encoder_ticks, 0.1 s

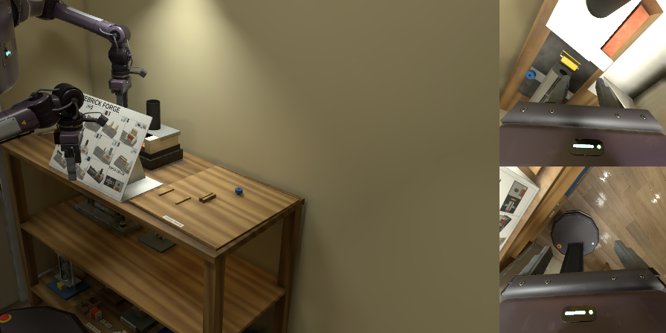R joints -22 8 -24 133 -6 -109 31, 288 -106 187, 0 0 -100, 0 -100 0, 110. L joints 79 80 -98 98 -72 -5 92, 405 446 190, 1 0 -100, -27 -96 -1, 46. Torso joints 929. Base. Camera 488 -1410 776, 21 89 -41, 98 -21 6
1796,2142,1774,3558,1985,804,2395,110,2950,2958,938,3164,1230,1993,3090,46,929,0,0,2048

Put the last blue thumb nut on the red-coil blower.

1796,2142,1774,3558,1985,804,2396,110,2961,2898,933,3199,1216,1976,3202,46,929,0,0,2048
